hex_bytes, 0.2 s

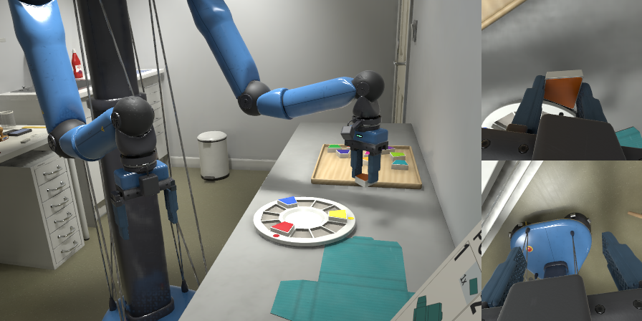R -210 386 767, 0 100 0, -83 0 -55, 94. L 290 397 995, 0 100 0, 58 0 -82, 40. Camera 474, -2 32 95, 100 6 0

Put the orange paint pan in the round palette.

80080080080080080000061B87D7F88118038A6A22
